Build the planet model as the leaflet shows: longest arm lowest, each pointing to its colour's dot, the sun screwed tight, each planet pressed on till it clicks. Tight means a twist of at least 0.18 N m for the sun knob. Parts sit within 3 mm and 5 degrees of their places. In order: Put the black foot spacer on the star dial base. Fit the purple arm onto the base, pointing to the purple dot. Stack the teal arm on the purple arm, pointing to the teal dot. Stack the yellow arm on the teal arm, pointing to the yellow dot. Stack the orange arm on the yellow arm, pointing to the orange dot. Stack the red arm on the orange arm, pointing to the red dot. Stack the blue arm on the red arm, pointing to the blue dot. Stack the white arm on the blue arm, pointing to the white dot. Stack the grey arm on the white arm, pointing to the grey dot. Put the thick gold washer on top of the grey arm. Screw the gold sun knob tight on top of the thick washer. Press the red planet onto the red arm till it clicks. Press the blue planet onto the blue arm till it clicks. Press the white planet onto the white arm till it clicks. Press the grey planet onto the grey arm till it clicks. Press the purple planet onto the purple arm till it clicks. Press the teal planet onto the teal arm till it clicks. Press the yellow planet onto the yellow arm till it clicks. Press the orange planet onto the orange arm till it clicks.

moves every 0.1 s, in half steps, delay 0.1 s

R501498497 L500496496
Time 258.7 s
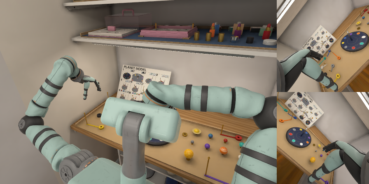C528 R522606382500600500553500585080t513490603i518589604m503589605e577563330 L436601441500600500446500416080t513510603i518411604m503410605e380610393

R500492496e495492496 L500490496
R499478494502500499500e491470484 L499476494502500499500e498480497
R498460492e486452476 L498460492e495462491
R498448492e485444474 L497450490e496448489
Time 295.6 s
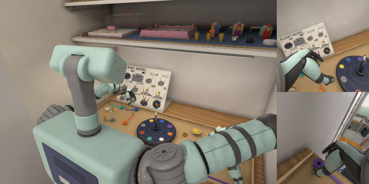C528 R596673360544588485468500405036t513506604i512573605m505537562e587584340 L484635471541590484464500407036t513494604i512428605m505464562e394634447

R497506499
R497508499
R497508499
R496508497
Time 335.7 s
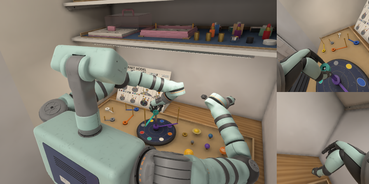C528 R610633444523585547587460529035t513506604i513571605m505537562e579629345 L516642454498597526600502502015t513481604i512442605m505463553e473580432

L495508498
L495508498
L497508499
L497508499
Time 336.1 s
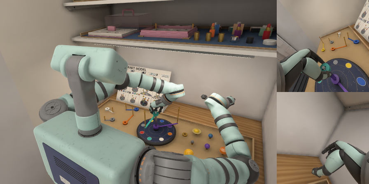C528 R610633444523585548587460529035t513506604i513571605m505537562e579629345 L516645454498596526600502502015t513481604i512442605m505463553e473581432

L496506497
L496508497
L495506498
L495504498
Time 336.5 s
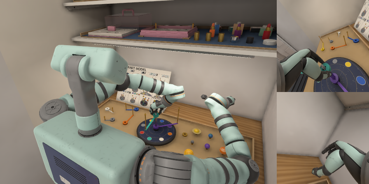C528 R610633444523585547587460529035t513506604i513571605m505537562e579629345 L517647454498596526600502502015t514481604i512442605m505463553e473583432

hold
hold
hold
L496498497
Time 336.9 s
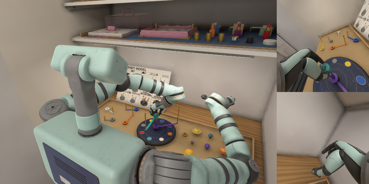C528 R610633444523585547587460529035t513506604i513571605m505537562e579629345 L517648454498596526600502502015t514481604i512442605m505463553e473584432

L496500497502500499500
L495502496506500499500
L495506496509500500500
L495508496510500501500
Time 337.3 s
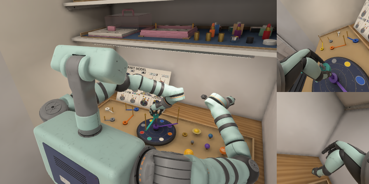C528 R610633444523585547587460529035t513506604i513571605m505537562e579629345 L517649454498596529600501502015t514481604i512442605m505463553e473584432

L495510496512500500500
L495510496511500499500
L496510497509500500500
L496510497
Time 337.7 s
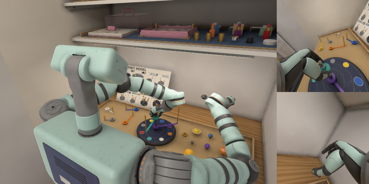C528 R610633444523585547587460529035t513506604i513571605m505537562e579629345 L517651454498593537600501502015t514481604i512442605m505463553e474585431

L496510497504500500500
L496510497504500500500
L496510497
L495510498502500499500
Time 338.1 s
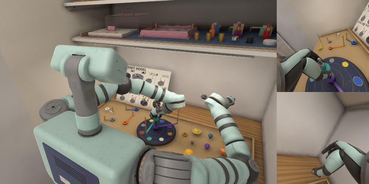C528 R610633444523585547587460529035t513506604i513571605m505537562e579629345 L517654454498592540600501502015t514481604i512442605m505463553e475587431

L495510498
L496510497
L496510497
L496510497
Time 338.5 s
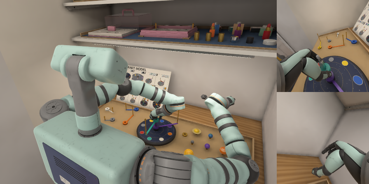C528 R610633444523585547587460529035t513506604i513571605m505537562e579629345 L517657454498592540600501502015t514481604i513442605m505463553e475589431

L496510497
L496510497
L496510497
L496510497
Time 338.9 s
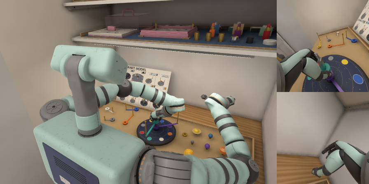C528 R610633444523585547587460529035t513506604i513571605m505537562e579629345 L517659454498592540600501502015t514481604i513442605m505463553e475591430

L496510497
L496510497
L496510497
L496510497
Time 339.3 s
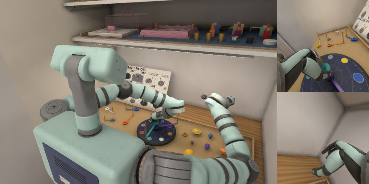C528 R610633444523585547587460529035t513506604i513571605m505537562e579629345 L517662454498592540600501502015t514481604i513442605m505463553e476593430

L496510497
L496510497
L496510497
L496510497
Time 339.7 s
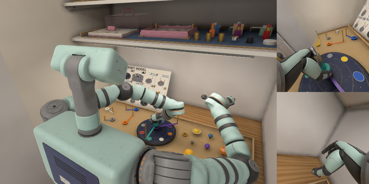C528 R610633444523585547587460529035t513506604i513571605m505537562e579629345 L517664454498592540600501502015t514481604i513443605m505463553e476595430

L496508497
L496506497
hold
L496500497
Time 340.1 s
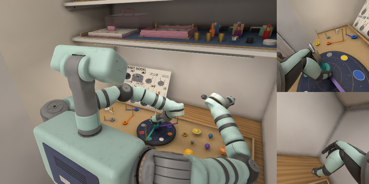C528 R610633444523585547587460529035t513506604i513571605m505537562e579629345 L517666454498592540600501502015t514481604i513443605m505463553e476596430

hold
hold
L497496499
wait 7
Lt502472490i505528489m500499500
Lt501488497i502511497m500499500
Lt500501500i500499500m500501500
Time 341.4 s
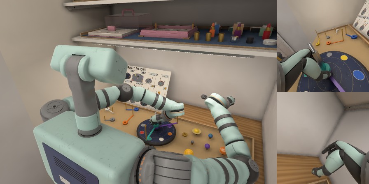C528 R610633444523585548587460529035t513506604i513571605m505537562e579629345 L517666454498592540600501502016t514481604i512442605m505462553e476596429

Lt500501500m500501500
Lt500502500i500499500
Lt500502500i500499500
Lt500505500i500496500m500500501
Lt499510500i500488500m500500505
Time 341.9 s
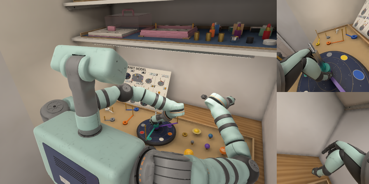C528 R610633444523585547587460529035t513506604i513571605m505537562e579629345 L517666454498592540600501502020t514484604i512439605m505463553e476596429

Lt499510500i500488500m500501506
Lt499507500i500493500m500501506
Lm500500505
Lt500501500
